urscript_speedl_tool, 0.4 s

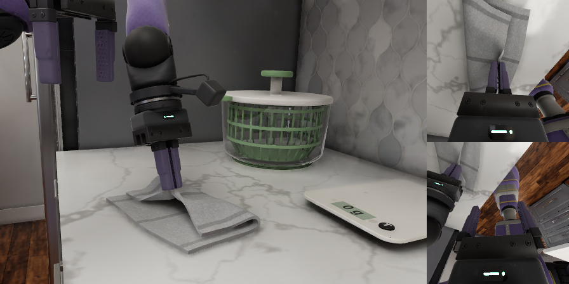R -134 9 370, 0 100 0, -36 0 -93, 68. L -52 152 461, 20 95 -23, -74 0 -67, 2. Camera 202, 1 21 98, 100 -3 0

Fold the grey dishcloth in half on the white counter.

speedl(in_tool([0.001, 0.001, 0.000, 0.00, 0.00, 0.00]), a=5) # right
rq_move(0) # right
speedl(in_tool([-0.016, 0.069, 0.049, -0.39, -0.01, -0.12]), a=5) # left
rq_move(255) # left
